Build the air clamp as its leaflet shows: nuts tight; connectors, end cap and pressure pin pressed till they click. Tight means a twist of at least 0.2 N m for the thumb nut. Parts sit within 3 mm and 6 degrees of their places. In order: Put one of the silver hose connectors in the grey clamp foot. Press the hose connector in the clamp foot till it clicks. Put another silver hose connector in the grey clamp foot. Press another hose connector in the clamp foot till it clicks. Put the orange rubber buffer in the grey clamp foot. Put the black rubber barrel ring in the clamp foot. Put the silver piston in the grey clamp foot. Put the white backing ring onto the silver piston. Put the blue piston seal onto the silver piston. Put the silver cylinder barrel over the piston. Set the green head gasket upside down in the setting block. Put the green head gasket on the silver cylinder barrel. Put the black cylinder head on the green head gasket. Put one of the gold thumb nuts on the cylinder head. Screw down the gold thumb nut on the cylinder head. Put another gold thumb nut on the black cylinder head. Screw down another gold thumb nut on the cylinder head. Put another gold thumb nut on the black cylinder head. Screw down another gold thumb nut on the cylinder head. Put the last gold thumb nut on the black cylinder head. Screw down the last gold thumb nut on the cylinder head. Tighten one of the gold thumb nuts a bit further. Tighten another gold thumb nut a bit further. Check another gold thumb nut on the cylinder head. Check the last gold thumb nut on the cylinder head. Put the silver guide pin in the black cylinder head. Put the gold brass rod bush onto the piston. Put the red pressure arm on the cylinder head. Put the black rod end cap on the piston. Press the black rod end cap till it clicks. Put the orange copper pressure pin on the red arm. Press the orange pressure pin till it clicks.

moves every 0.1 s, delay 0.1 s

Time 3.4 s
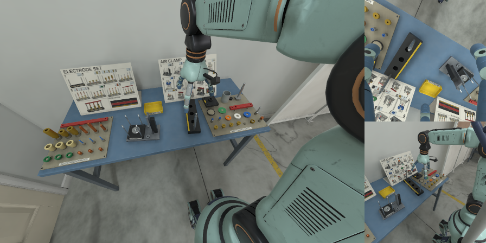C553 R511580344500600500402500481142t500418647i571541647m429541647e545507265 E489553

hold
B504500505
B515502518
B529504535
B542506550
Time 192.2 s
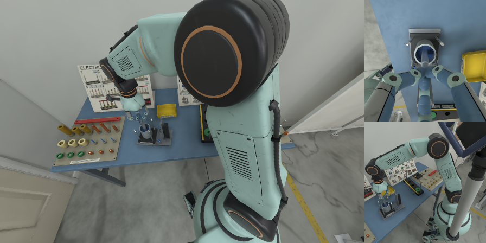C554 R448615337497600502553501585000t500493646i507503647m493503646e513518288 E476554

R499523499i490495496
hold
hold
R499518499
R499514499
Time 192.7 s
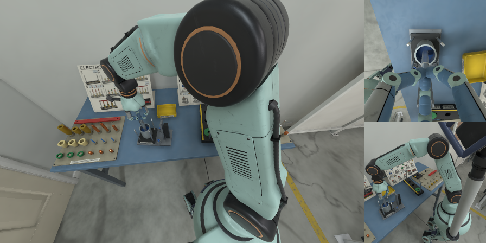C554 R448615337496600501553501585000t500494646i507503646m493504646e513518288 E476554

R500508499
R500500499
R500493499
R500487500i490494494m510495495
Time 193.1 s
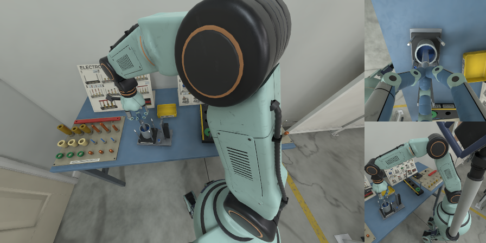C554 R449614337497600500553501585000t500493646i506503647m493504647e513518287 E476554

R500486501t500507497i490494494m509495495
R499490501t500508496i489494493m510494494
R499495501t500509495i488493492m511493493
Rt500510495i487492492m512493493
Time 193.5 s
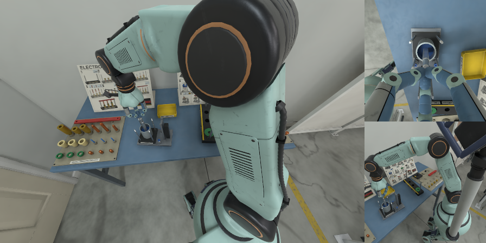C554 R449609337497600500553502585000t500493647i505503647m494503647e515517286 E476554

hold
hold
R507500501500502500500t500505497i491495494m508495495
R515500503500505500500t500489500i507504499m492504499
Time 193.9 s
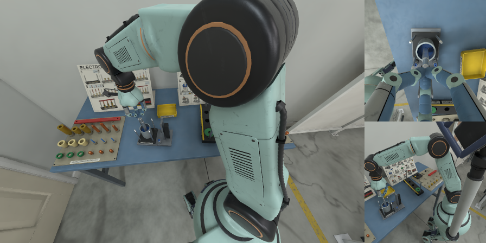C554 R449609337498600500553502585000t500493647i505503647m494503647e515517286 E476554

R524500507500508500500t500476501i523514500m475514501
R531500509500511499500t500466500i528516500m474515500
R539501511500514499500i526515500m476515500
R544501512500516499500t500486499
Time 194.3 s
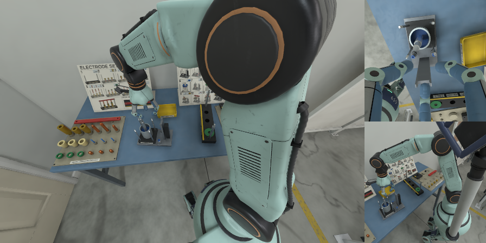C554 R460609340498600500564501577049t500465647i527516647m473515647e520515285 E476554

R547500513500516499500
R548500515499516499500
R548501515499516499500
R547502513500516498500
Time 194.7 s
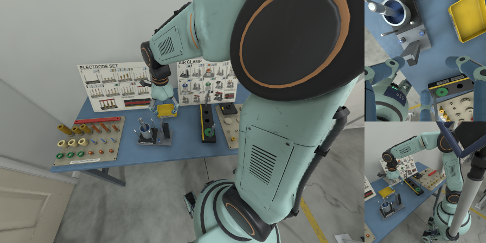C554 R484609347498600499583502556071t500456647i538522647m463522646e530511282 E476554

R546502511500516498500
R545501511500516499500
R545504510501517499500
R545506507501517499500
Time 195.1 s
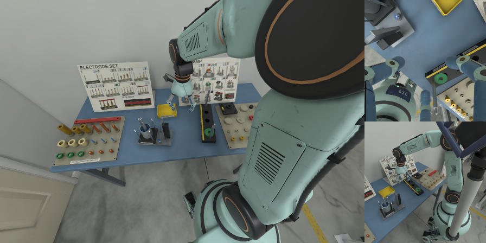C554 R502609352499600500593501537071t500456647i538522647m463522646e534510281 E476554

R543508503501516500500
R541510499501514500500
R537510499501513500500
R533509500501512500500
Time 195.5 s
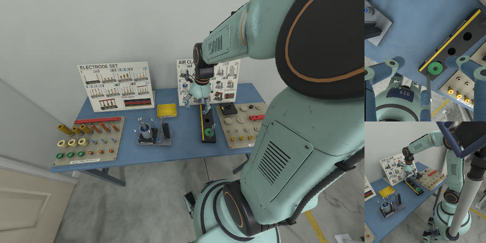C554 R520613353498600501599502514071t500456647i538522647m463522646e538509278 E476554

R526507501501509499500
R520505501501508499500
R515503500500506500500
R511502499500504500500
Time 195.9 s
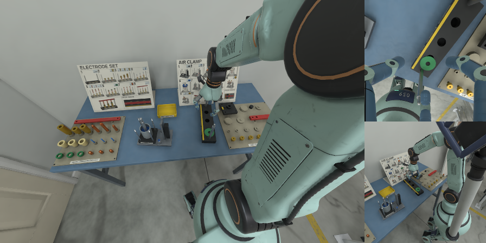C554 R531616353498600502600502500071t500456647i538522647m463522646e540508277 E476554

R506501499
hold
hold
hold
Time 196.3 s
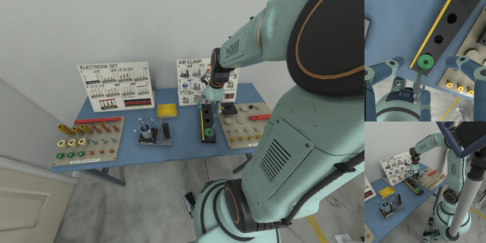C554 R533616353498600503600502498071t500456647i538522647m463522646e541508277 E476554

R501505499
R501512498
R501519498
R501524498
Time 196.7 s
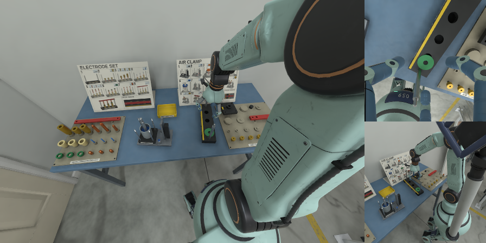C554 R533620352498600503600502498071t500456647i538522647m463522646e541509278 E476554

R501527498
R502530498
R501531499
R500531498
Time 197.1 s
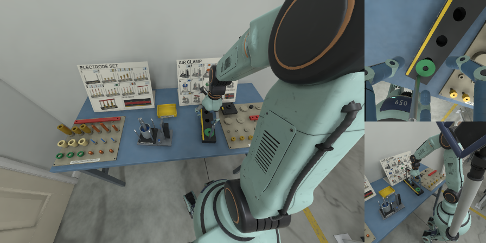C554 R534632352498600502600502498071t500456647i538522647m463522646e540511285 E476554

R499529499
R500526499
R500522499
R500519499
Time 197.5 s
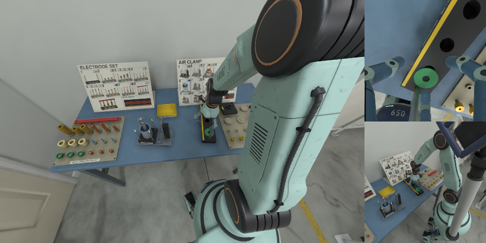C554 R534645351498600502600502498071t500456647i538522647m463522646e539514293 E476554

R500516499
R500512499
R501509500
R501507500
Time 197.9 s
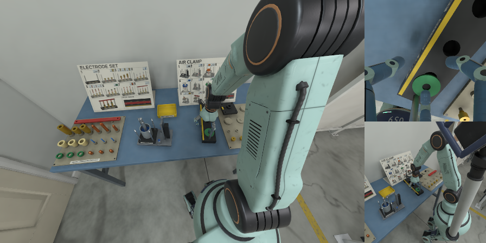C554 R534651351498600502600502498071t500456647i538522647m463522646e538517299 E476554

R501504500
hold
hold
R500501501
R500503502
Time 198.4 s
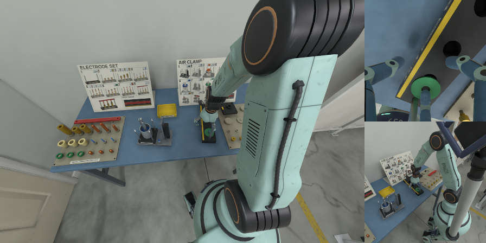C554 R534653351498600503600502498071t500456647i538522647m463522646e538518300 E476554

R500504502
R500504501
R500503500
R500502499
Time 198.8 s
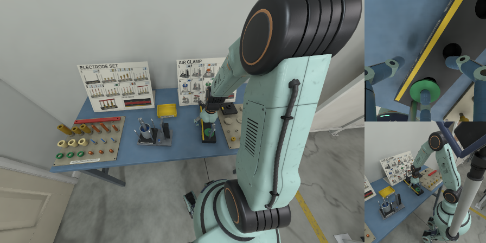C554 R534654351498600502600502498071t500456647i538522647m463522646e538519301 E476554

R500502500
Rm499500501
hold
Rm499500501
hold
R499501501
R499501502
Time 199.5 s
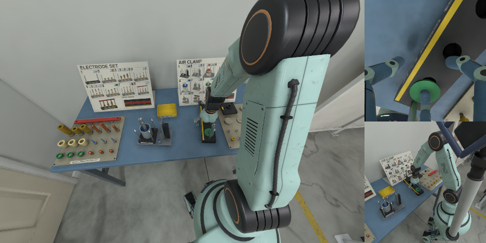C554 R534654352499600502600502498071t500456647i538522647m463522646e538519302 E476554

R499501503m499499501
R499501504
R498501505
R497501506m502498500
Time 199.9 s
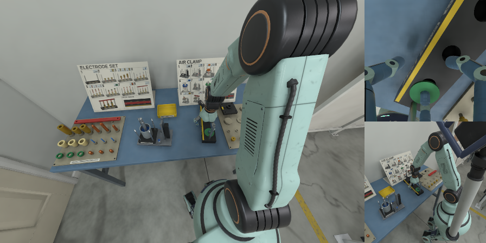C554 R534654353499600502600502498073t500456647i538522647m460523647e538519302 E476554

R497501507m503498500
R497502506
Rm502500500
R500500501
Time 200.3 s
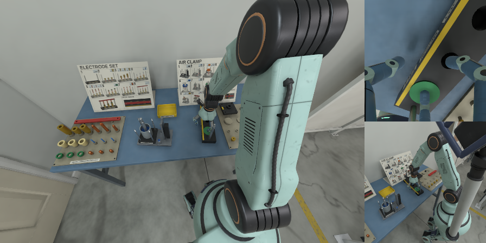C554 R533654355498600502600502498071t500456647i538522647m462521647e538520304 E476554

hold
hold
R499500501
R499499502
R499499504
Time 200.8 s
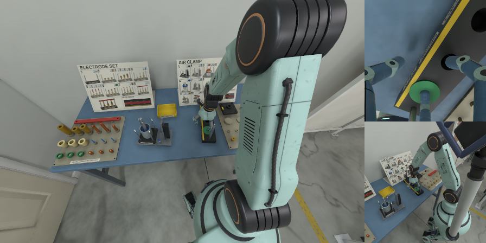C554 R533654356498600503600502498071t500456647i538522647m462522647e538521304 E476554

R499500505
R498501506
R498500507
R497500508
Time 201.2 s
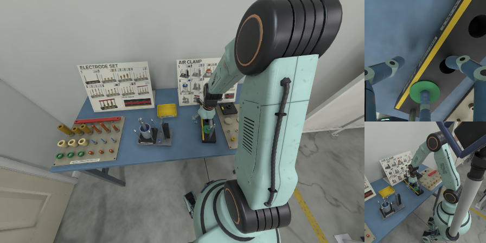C554 R532654358498600503600502498071t500456647i538522647m462522647e537521305 E476554

R497500509
R497501509
R497501509m503499499
R497500509m507498499
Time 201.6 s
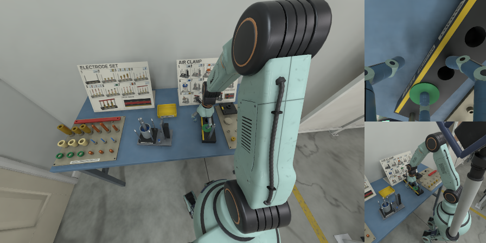C554 R531654361498600502600502498075t500456647i538522647m456523647e537523307 E476554

R497500510m511497499
R497500509m515495498
R497500508m520494498
R497500508m523492498
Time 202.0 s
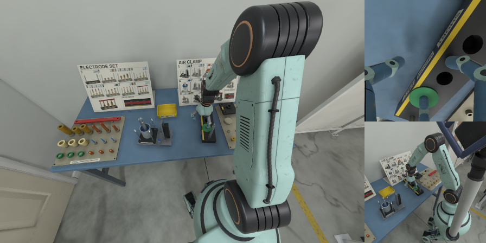C554 R530654363498600502600502497081t500456647i538522646m448527647e536524309 E476554

Rm527490497
R498499506m531489496
Rm534487495
Rm537486494
Rm539485493
Rm542484491
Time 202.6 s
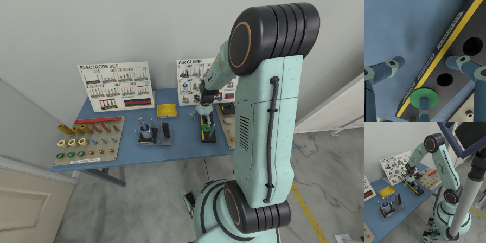C554 R529654364499600501600502497082t500456646i538522646m447528647e536524309 E476554

Ri500499500m544483490
Rm546481488
Rm547481487
Ri499500501m548480487
Rm549480486
Ri498500501m550480486
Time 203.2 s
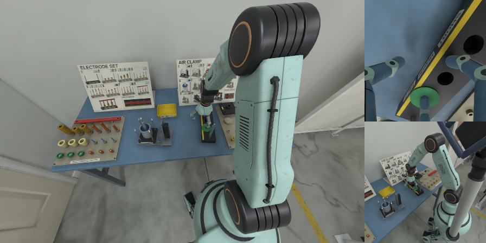C554 R529654364499600501600501497081t500456646i539521646m449528647e536524309 E476554

hold
R498500510
Ri497501500m549481485
Ri496501500
hold
hold
Ri497501500m550482485
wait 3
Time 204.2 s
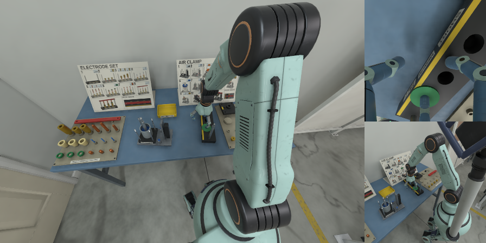C554 R530654364499600501600501496079t500456647i537522647m450528647e536524309 E476554

Rm550482485
hold
Ri499500499
hold
Rm550483485
Ri501500500
Ri502500501
R499499508
R499499506
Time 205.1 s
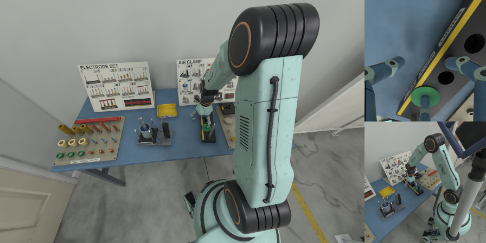C554 R529654363499600500600501496079t500456646i536522646m451528647e536524310 E476554

R500500504
R501500502
R502500501
R501499501
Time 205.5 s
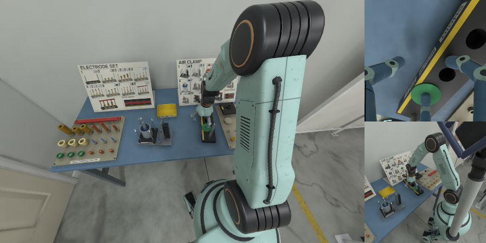C554 R530654361499600501600501496075t500456646i538521647m458525648e536523308 E476554

R501499502
R501499503
R500499504
R500498505i499501500m534489486
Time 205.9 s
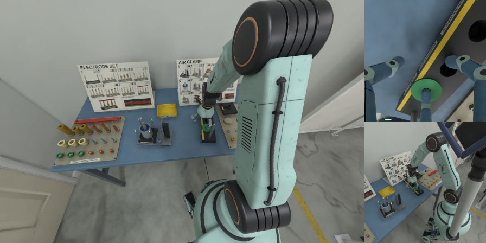C554 R531654359498600501600502497069t500456646i538521647m466521647e537522306 E476554

Rm532489486
hold
Ri499500500m530490487
Rm529490487
Rt500498500i501501500m526492489
Rt500496500i503502500m524493490
Rt500497500i503503500m523493490
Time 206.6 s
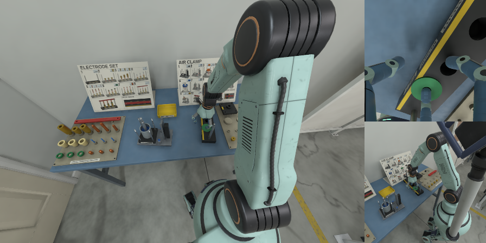C554 R531654358498600501600502497068t500456647i538522647m467521647e537522306 E476554

Ri503502500m522494491
Ri503502500m521494491
Rm520494492
Rm519495493
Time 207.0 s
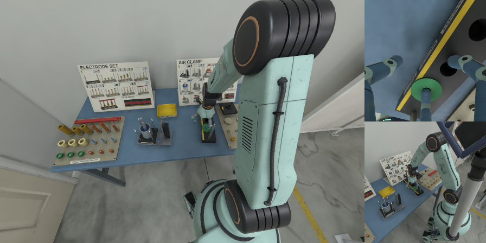C554 R531654359498600502600502497074t500453647i541524647m466521646e537522306 E476554

Ri500499500m498500501
Ri499499500m481506506
Rm478507506
Ri499499500m484505503
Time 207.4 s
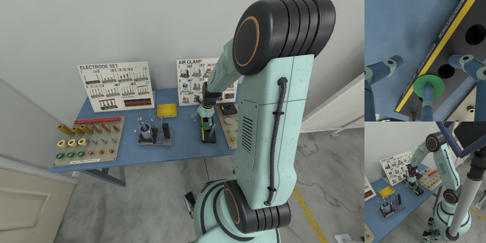C554 R531654360498600502600502498068t500453647i542524647m475519643e537522306 E476554

hold
hold
hold
hold
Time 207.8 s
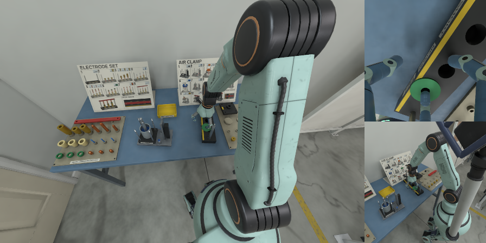C554 R531654360498600503600502498078t500453647i541524647m460523646e537522306 E476554

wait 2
R500500501
R499500503
R498500504
R498500505
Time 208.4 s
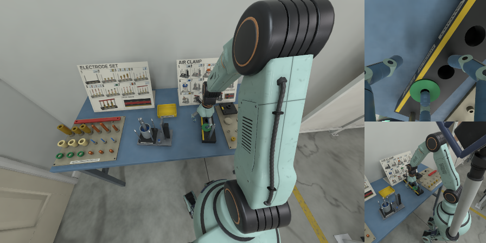C554 R531654360498600503600502498078t500453647i541524647m460523646e537522306 E476554

R498500505
R499500505
R499500505
R498500505
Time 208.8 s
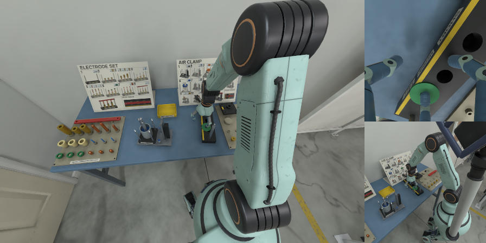C554 R530654363498600502600502498078t500453647i541524647m459523646e537523307 E476554

R498500505
R498501505
R498500505
R498500504
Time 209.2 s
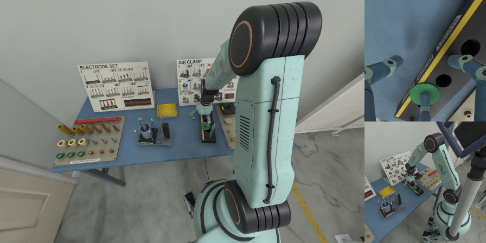C554 R529654365498600502600502498078t500453647i541524647m459524646e536524308 E476554

hold
R500500500
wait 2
R500500502
R499500503
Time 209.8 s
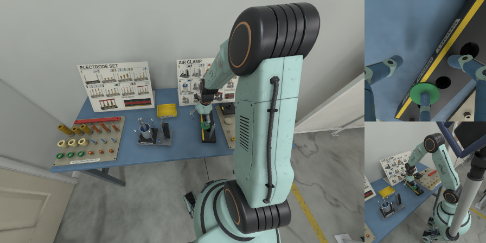C554 R529654366498600503600502498078t500453647i541524647m459524646e536524309 E476554

R499501503
R499501502
hold
R499500501
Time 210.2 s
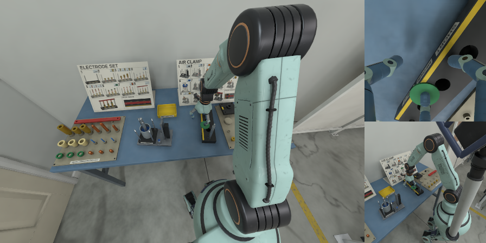C554 R529654367498600502600502498078t500453647i541524647m459524646e536525309 E476554

hold
hold
R501498500
R501496500
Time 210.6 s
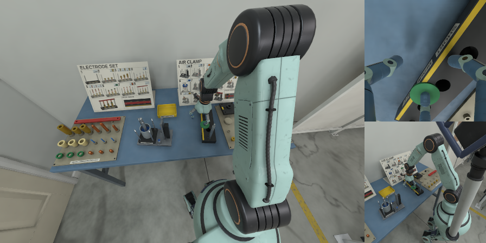C554 R528654367498600502600502498078t500453647i541524647m459524646e536525309 E476554

R500495501
R499495501
hold
R500499500
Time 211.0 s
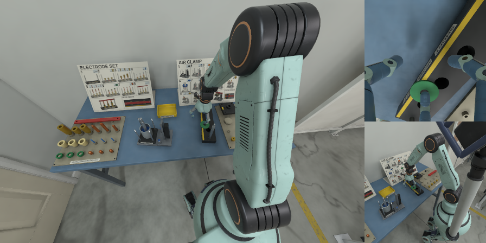C554 R528652367498600503600502498078t500453647i541524647m459524646e536524309 E476554

hold
hold
R502500496t500505500i496497500m504498500
R503500493
R505500489t500505500i496498500m504498500
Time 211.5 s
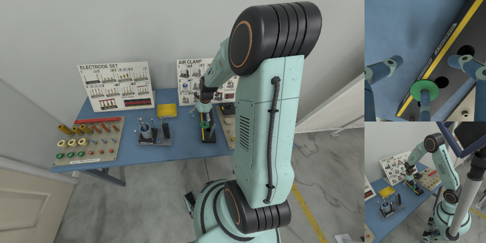C554 R529652366498600502600502498074t500456647i539522647m461523646e536523307 E476554

R506500486499500499500t500501500m502499500
R507500485t500505499i493497499m506496499
R507500486499501499500t500502500i498499500m502499500
R506501488t500506499i494496499m506497499
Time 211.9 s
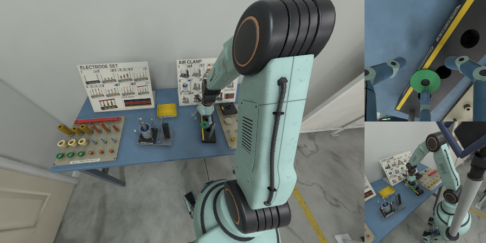C554 R531652361499600502600501498066t500459646i536521646m464521646e537522305 E476554

R505502489499500499500t500499501i501501501m499501501
R504503491i502501500
R503503494499500500500
R501504497
